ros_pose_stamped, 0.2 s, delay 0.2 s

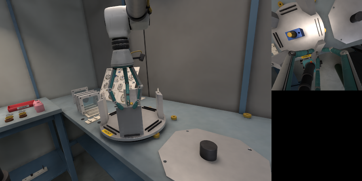R 458 -282 161, 2 2 -100, -72 -69 -3, 36, tips 0 -18 201, 23 16 200, -21 17 200. Base. Camera 171 -633 328, 67 70 -25, 70 -71 -10
pose: {position: {x: 0.4584, y: -0.2822, z: 0.1608}, orientation: {x: -0.919, y: 0.394, z: -0.003, w: 0.015}}
gripper: {position: 0.0359}
thumb: {thumb_x: 0.0000, thumb_y: -0.0176, thumb_z: 0.2014}
index: {index_x: 0.0234, index_y: 0.0158, index_z: 0.2000}
middle: {middle_x: -0.0211, middle_y: 0.0170, middle_z: 0.1999}
base: {forward: 0.0000, left: 0.0000, turn_left: 0.000}

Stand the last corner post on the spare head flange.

pose: {position: {x: 0.4756, y: -0.1968, z: 0.2083}, orientation: {x: -0.931, y: 0.364, z: -0.001, w: 0.013}}
gripper: {position: 0.0681}
thumb: {thumb_x: 0.0000, thumb_y: -0.0365, thumb_z: 0.1998}
index: {index_x: 0.0365, index_y: 0.0213, index_z: 0.1997}
middle: {middle_x: -0.0354, middle_y: 0.0203, middle_z: 0.1995}
base: {forward: 0.0001, left: 0.0001, turn_left: 0.000}
